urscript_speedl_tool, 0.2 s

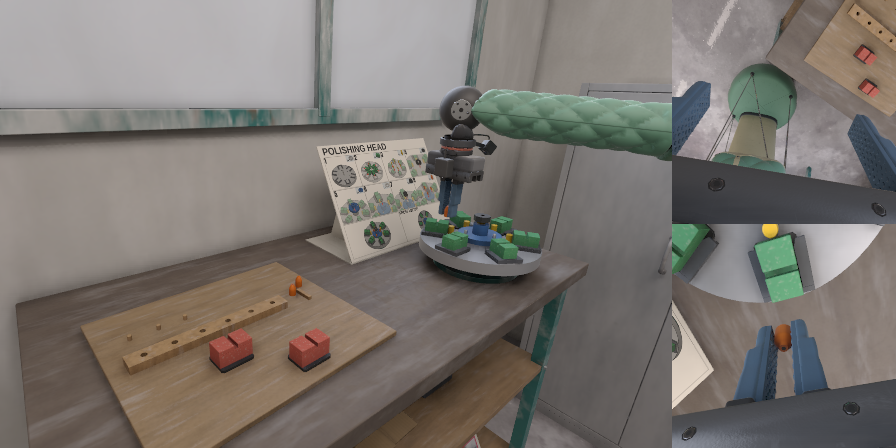R 250 237 785, 0 100 0, 60 0 -80, 13. L -282 -130 251, 0 100 0, 46 0 89, 110. Camera 401, 1 33 94, 100 -4 0

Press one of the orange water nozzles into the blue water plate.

speedl(in_tool([0.257, -0.032, -0.086, -0.01, 0.02, 0.35]), a=5) # right
rq_move(240) # right
speedl(in_tool([0.000, -0.001, 0.000, 0.00, 0.00, 0.00]), a=5) # left
rq_move(0) # left
